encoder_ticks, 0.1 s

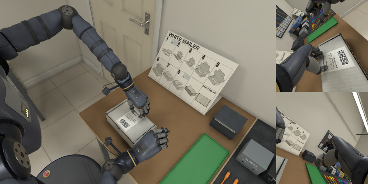R joints 2 63 -44 127 -63 -58 107, 502 -271 963, 87 -3 -50, 50 -2 87, 24, tips 15 20 125, 15 74 126, 7 44 74, -10 40 66, -22 39 60. L joints 97 13 -122 91 91 -21 8, 506 -81 889, 1 -3 -100, -32 95 -3, 31, tips 15 -24 125, 21 -69 125, 4 -70 126, -12 -70 122, -27 -72 110. Torso joints 708. Base. Camera 245 -478 1569, 37 55 -75, 84 -55 1
2074,2760,1548,3493,1335,1385,3269,24,15,20,125,15,74,126,7,44,74,-10,40,66,-22,39,60,3148,2196,660,3086,3088,1811,2134,31,15,-24,125,21,-69,125,4,-70,126,-12,-70,122,-27,-72,110,708,0,0,2048

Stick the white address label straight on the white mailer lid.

2073,2761,1548,3496,1334,1383,3269,24,15,20,125,15,74,125,7,44,73,-10,40,66,-21,39,60,3185,2230,660,3140,3064,1806,2172,44,13,-12,126,21,-72,125,4,-72,126,-12,-72,122,-27,-74,110,708,0,0,2048
